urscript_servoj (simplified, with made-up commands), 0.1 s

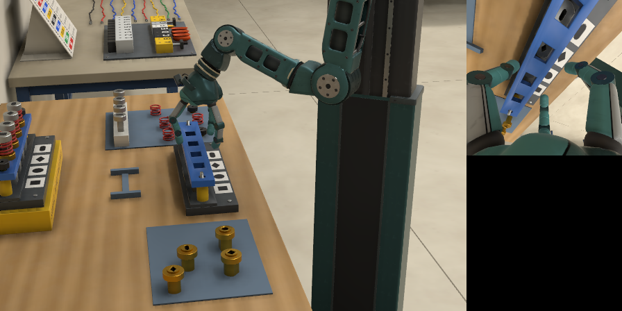R joints 96 0 111 23 -78 144, 88 -351 953, -1 0 -100, -53 85 0, 82, tips 0 -55 152, 41 23 152, -41 23 153. Torso joints 832. Base. Camera 1592 364 1627, -84 -36 -40, -38 92 -1
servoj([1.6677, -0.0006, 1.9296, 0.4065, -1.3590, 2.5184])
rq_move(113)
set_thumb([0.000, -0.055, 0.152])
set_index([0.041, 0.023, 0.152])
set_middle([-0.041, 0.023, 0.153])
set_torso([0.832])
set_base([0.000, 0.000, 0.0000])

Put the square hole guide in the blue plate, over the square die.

servoj([1.6213, -0.0065, 2.0273, 0.4465, -1.4751, 2.4845])
rq_move(144)
set_thumb([0.000, -0.043, 0.152])
set_index([0.035, 0.020, 0.152])
set_middle([-0.033, 0.019, 0.153])
set_base([0.000, 0.000, -0.0004])
